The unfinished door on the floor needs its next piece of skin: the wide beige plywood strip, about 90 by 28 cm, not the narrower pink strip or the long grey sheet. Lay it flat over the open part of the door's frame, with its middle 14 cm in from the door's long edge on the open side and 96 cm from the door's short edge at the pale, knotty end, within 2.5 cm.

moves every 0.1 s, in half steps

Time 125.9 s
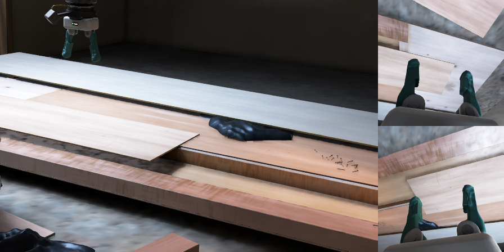C517 R442574629500600500411500545072e406471583 L299576680500600500411500545072e305469626

R500502500500500500464 L500502500
R508512498504508502500
R520526491510520504500
R532544485518534505500
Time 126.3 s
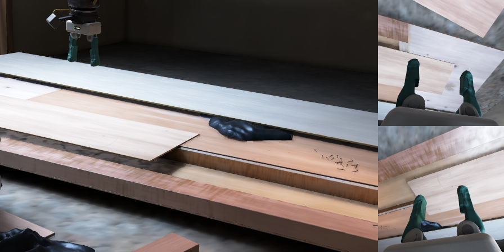C517 R444576628499600503414498550056e408472584 L299576680500600500411500545072e305469626

R541556481526544507500
R547562477528550509500
R551564474530554509500
R549564474530554509500
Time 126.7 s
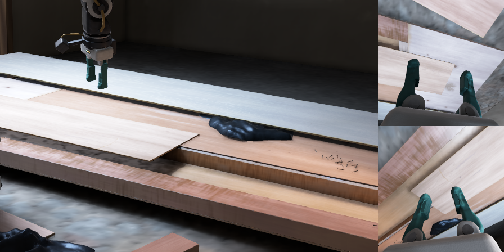C517 R454589623497597524439479576036e419476581 L299576680500600500411500545072e305469626

R551564474530554509500
R551564474530554509500
R551564476532554509500
R549564476532554509500
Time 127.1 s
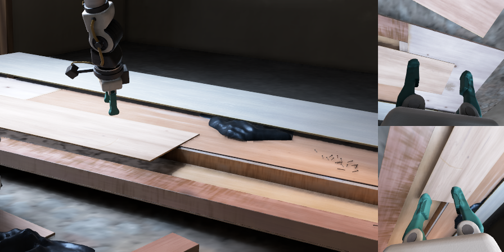C517 R462601619503591541467462586036e437487567 L299576680500600500411500545072e305469626

R549562478530554509500
R549562482530554509500
R548564485532554507500
R542564493532554507500
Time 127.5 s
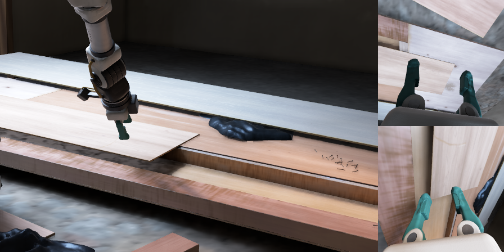C517 R472613615515582556502444582036e449511540 L299576680500600500411500545072e305469626

R534564501532556507500
R524554507526548507500
R516540508520536503500
R508524506512522502500
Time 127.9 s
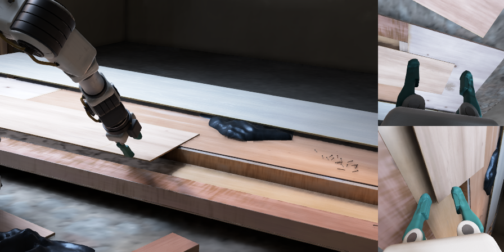C517 R477625616531572562531431565036e444541523 L299576680500600500411500545072e305469626

hold
R502504502
hold
hold
hold
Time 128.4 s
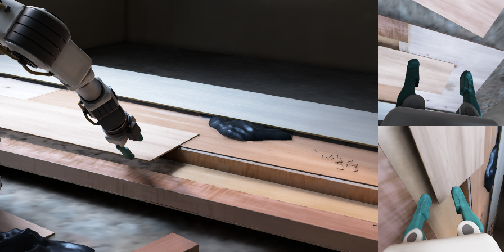C517 R477625616532571563533430563036e442546522 L299576680500600500411500545072e305469626

hold
R500504500
R500506500
hold
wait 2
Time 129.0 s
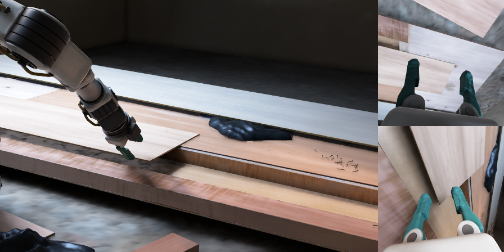C517 R477626616532571563533430563036e442546522 L299576680500600500411500545072e305469626

R504522514
R511542524
R511546526
R509534518
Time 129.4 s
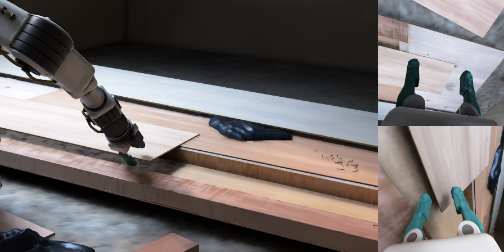C517 R479631620532571563533430563036e443551526 L299576680500600500411500545072e305469626

R504520510
hold
hold
hold
R500502500502500500464
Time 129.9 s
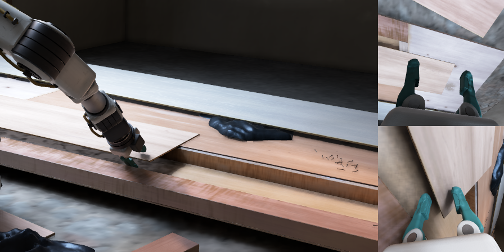C517 R479634621532571563533430563036e443552528 L299576680500600500411500545072e305469626

hold
hold
hold
hold
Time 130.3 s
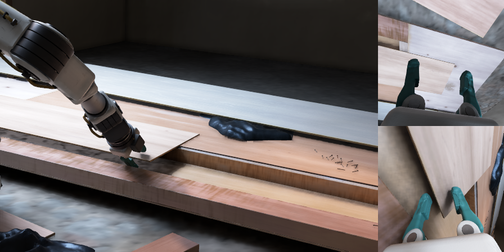C517 R479634621532570563533429562028e443553527 L299576680500600500411500545072e305469626

hold
R500504500498500500500
hold
hold
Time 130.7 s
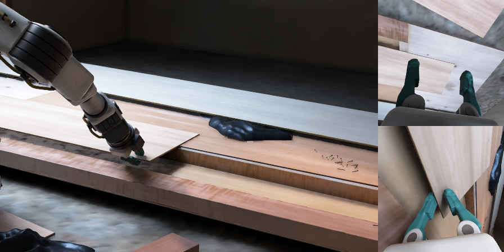C517 R479633621533569564532428562011e442554527 L299576680500600500411500545072e305469626

hold
R502486498
R510470494498500502500
R533470477502500500500
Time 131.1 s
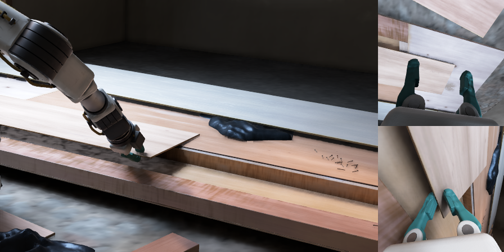C517 R480630621533569565532427561010e443551526 L299576680500600500411500545072e305469626

R559482458504500496500
R576492444504502496500
R578498438502502498500
R578500436
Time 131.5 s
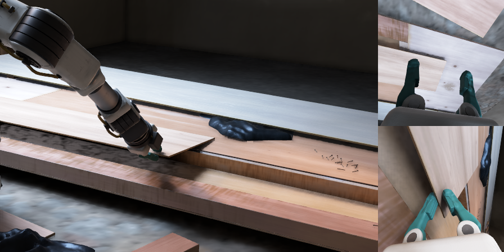C517 R492627611534564568529423557007e444545524 L299576680500600500411500545072e305469626

R574502438
R562500446
R547500461
R525500477
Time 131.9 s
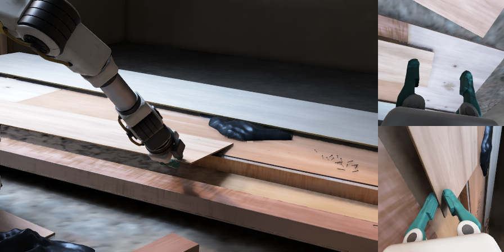C517 R504627602534564569529423557007e446540527 L299576680500600500411500545072e305469626

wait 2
R500504500
hold
R506504492
R513504478
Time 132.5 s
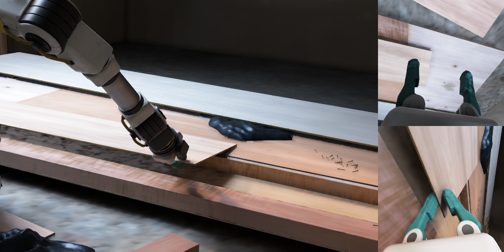C517 R506627600535564568529423557007e447540527 L299576680500600500411500545072e305469626

R523504457
R532504439
R540502425496504502500
R542502421
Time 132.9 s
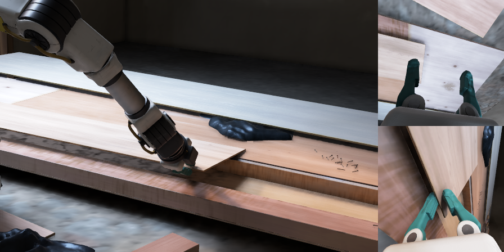C517 R512627588535564569529423557007e446539526 L299576680500600500411500545072e305469626

R544504423
R544504423
R536504433496504502500
R525502453
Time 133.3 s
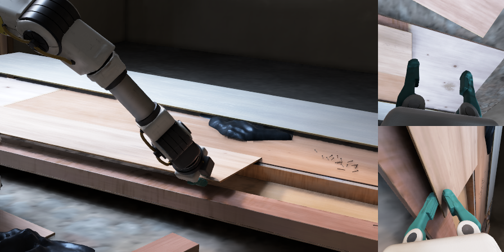C517 R520627573535564568530423556007e446541527 L299576680500600500411500545072e305469626

R515504474
R508502488494504502500
hold
hold
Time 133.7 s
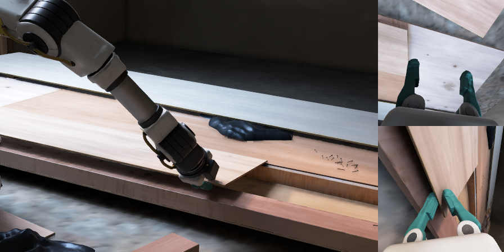C517 R522627570536564567530423557007e446542527 L299576680500600500411500545072e305469626

R500502500494502504500
hold
hold
R508508490
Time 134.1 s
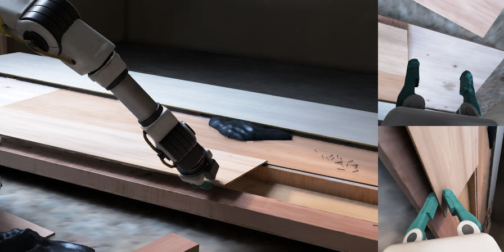C517 R522627570536565567531424557007e446541527 L299576680500600500411500545072e305469626

R513512478
R517514469
R517514469
R515512474
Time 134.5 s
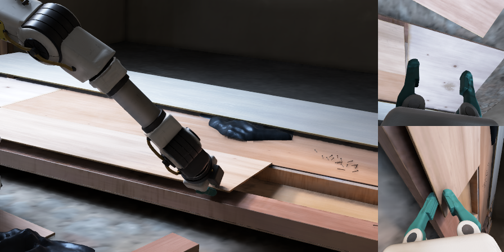C517 R524629566536565567531424557008e446546530 L299576680500600500411500545072e305469626

R511510480494500502500
hold
hold
hold
hold
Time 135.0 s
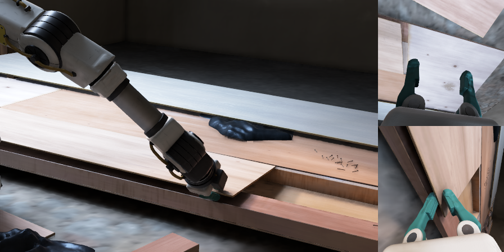C517 R526630562536565567531424557008e446549531 L299576680500600500411500545072e305469626

hold
R502502500500498500514
R502502500500498500511
hold
R500502500
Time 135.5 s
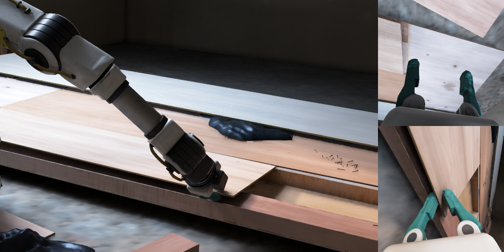C517 R526630562536564568530423557009e446550532 L299576680500600500411500545072e305469626

hold
hold
hold
hold
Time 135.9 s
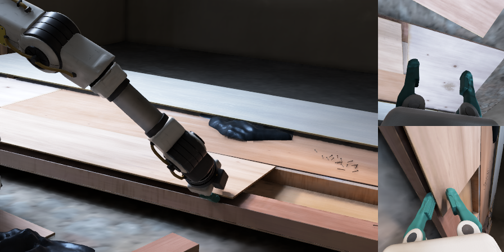C517 R526630562536565567530424557018e446549532 L299576680500600500411500545072e305469626

R498506496
R494506488
R491510482
R489514478
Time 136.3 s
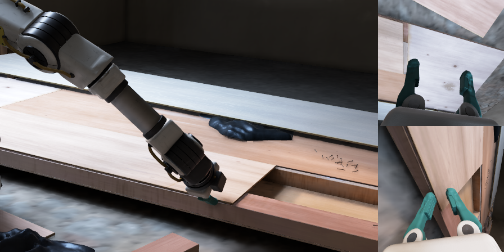C517 R525631561536565567531424558019e446549531 L299576680500600500411500545072e305469626

R489510476
R487502476
R489484478
R495462478
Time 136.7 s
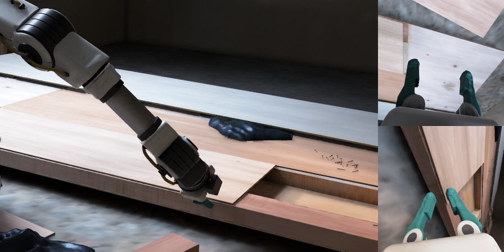C517 R523630555536565567531424558019e445547527 L299576680500600500411500545072e305469626

R502434484 L500504502
R508412492
R512398498
R514400504
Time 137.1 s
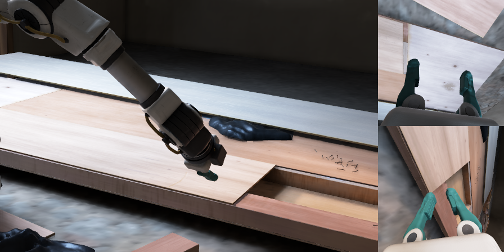C517 R524614554536565567531424558019e445532521 L299576680500600500411500545072e305469626

R512414506
R510438506
R506464504
hold
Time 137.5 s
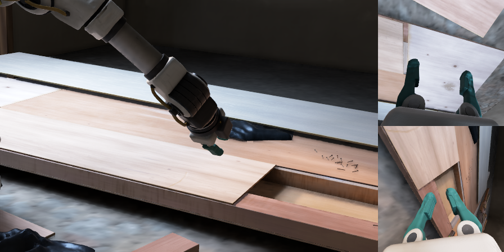C517 R526601554536565567531424558019e444522521 L299576680500600500411500545072e305469626

hold
hold
hold
hold
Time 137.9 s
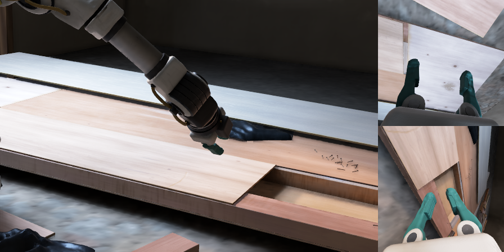C517 R526600554535565567531424558019e444521521 L299576680500600500411500545072e305469626

hold
hold
hold
hold
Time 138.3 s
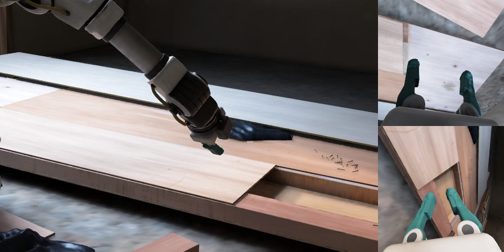C517 R526601554535565567531424558019e444521521 L299576680500600500411500545072e305469626

done
